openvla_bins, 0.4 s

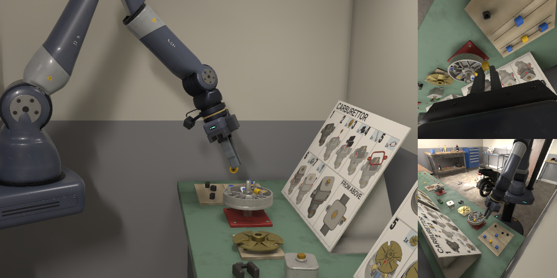R 67 58 1383, 40 91 8, 27 -20 94, 14. Camera 1276, 2 -98 -20

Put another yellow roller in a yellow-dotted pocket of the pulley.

130 139 84 128 148 137 19
